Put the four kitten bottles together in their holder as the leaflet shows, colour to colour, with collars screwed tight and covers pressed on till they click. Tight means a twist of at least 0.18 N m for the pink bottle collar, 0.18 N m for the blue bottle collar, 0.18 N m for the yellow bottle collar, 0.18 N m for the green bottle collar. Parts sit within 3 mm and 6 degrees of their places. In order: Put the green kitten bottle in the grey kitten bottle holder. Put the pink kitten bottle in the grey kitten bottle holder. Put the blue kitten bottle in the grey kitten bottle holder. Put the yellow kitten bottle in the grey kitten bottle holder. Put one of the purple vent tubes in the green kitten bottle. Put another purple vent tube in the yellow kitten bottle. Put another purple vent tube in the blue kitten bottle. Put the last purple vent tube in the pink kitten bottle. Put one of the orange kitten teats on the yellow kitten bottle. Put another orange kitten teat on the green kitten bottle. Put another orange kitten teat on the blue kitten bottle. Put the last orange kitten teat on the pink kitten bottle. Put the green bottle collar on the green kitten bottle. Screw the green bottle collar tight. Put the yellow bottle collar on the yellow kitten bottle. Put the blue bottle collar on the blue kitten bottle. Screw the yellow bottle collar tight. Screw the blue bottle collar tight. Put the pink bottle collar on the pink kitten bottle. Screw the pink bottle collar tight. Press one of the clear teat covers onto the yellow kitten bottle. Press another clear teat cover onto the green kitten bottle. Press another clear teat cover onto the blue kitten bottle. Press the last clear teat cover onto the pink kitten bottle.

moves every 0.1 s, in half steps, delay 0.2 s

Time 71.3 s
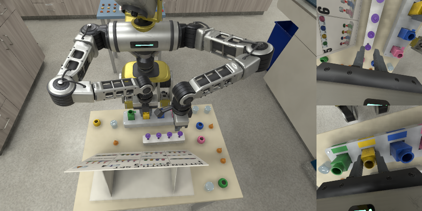C553 R483682373500600500600500510032e416612350 L517660345500600500490500600024e581591376

R500486500
R498468494
R485452473
R468446454500500500497 L498500500
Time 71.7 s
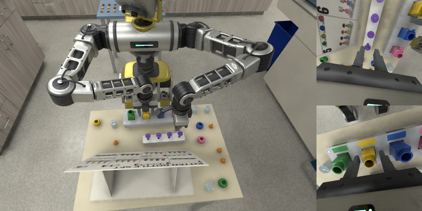C553 R483680373500600500600500510052e416612350 L517660345500600500490500600024e581592376

R437450439 L490502498
R411462436500500500494 L480506499
R395474439 L470510497e477496483
R391480443500500502495 L462514496
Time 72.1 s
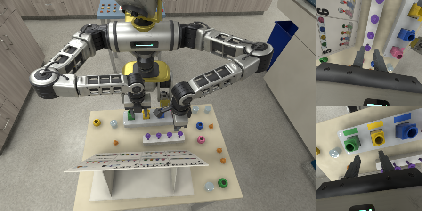C553 R473669363500600500600500509042e405605352 L516661345500600500490500599024e581592375

R389482449 L454518494
R387482452500500500496 L446520493
R385484452e417492572 L440522493
R385486452 L438522495
